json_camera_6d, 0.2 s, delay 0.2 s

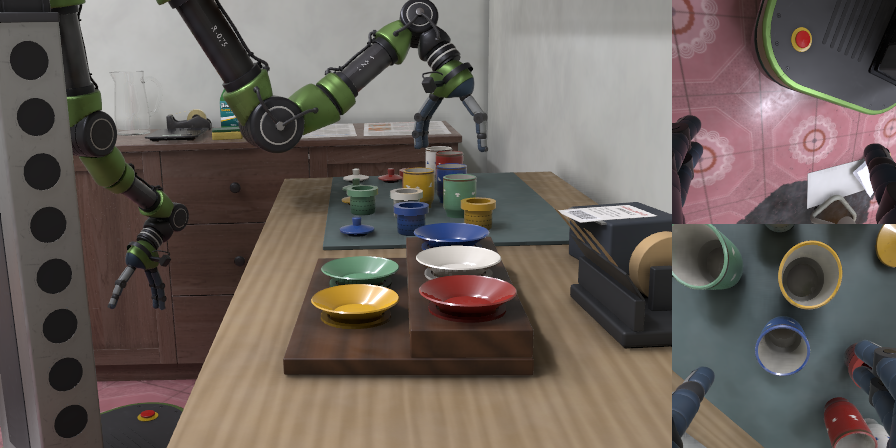R 220 -157 1526, 3 97 23, -81 -11 58, 114, tips 0 -66 145, 12 65 147, -12 64 147. L -489 195 1958, -12 99 -3, -56 -9 -82, 126, tips 0 75 145, 12 -74 147, -12 -74 147. Base. Camera 1114, -3 -97 -23
{"right": {"position": [0.220, -0.157, 1.526], "rotation": [-0.585, 0.204, -0.785, -0.811, -0.109, 0.575], "gripper": 0.114, "thumb": [0.000, -0.066, 0.145], "index": [0.012, 0.065, 0.147], "middle": [-0.012, 0.064, 0.147]}, "left": {"position": [-0.489, 0.195, 1.958], "rotation": [0.818, 0.078, -0.570, -0.563, -0.094, -0.821], "gripper": 0.126, "thumb": [0.000, 0.075, 0.145], "index": [0.012, -0.074, 0.147], "middle": [-0.012, -0.074, 0.147]}, "base": [0.000, 0.000, 0.000]}

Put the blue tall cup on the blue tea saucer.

{"right": {"position": [0.221, -0.146, 1.528], "rotation": [-0.585, 0.204, -0.785, -0.810, -0.109, 0.576], "gripper": 0.095, "thumb": [0.000, -0.054, 0.145], "index": [0.012, 0.053, 0.147], "middle": [-0.012, 0.053, 0.147]}, "left": {"position": [-0.489, 0.195, 1.958], "rotation": [0.818, 0.078, -0.570, -0.564, -0.093, -0.821], "gripper": 0.126, "thumb": [0.000, 0.075, 0.145], "index": [0.012, -0.074, 0.147], "middle": [-0.012, -0.074, 0.147]}, "base": [0.000, 0.000, 0.000]}
